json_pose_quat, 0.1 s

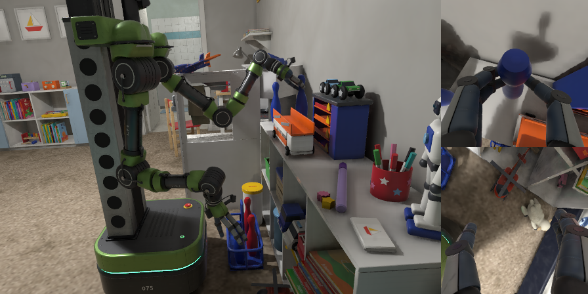R 363 -322 379, 38 -19 -90, 48 -79 37, 126, tips 0 -75 146, 12 74 147, -12 74 147. L 756 205 837, 76 16 -64, 20 -98 0, 24, tips 0 20 145, 12 -21 147, -12 -20 147. Camera 350 -1197 998, 0 95 -30, 100 -1 -6
{"right": {"position": [0.363, -0.322, 0.379], "rotation": [0.152, 0.933, 0.285, 0.159], "gripper": 0.126, "thumb": [0.000, -0.075, 0.146], "index": [0.012, 0.074, 0.147], "middle": [-0.012, 0.074, 0.147]}, "left": {"position": [0.756, 0.205, 0.837], "rotation": [0.042, -0.900, -0.094, -0.424], "gripper": 0.024, "thumb": [0.000, 0.020, 0.145], "index": [0.012, -0.021, 0.147], "middle": [-0.012, -0.020, 0.147]}}

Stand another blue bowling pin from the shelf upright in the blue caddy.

{"left": {"position": [0.686, 0.229, 0.842], "rotation": [0.048, -0.899, -0.105, -0.422], "gripper": 0.009, "thumb": [0.000, 0.008, 0.140], "index": [0.012, -0.010, 0.143], "middle": [-0.012, -0.008, 0.143]}}
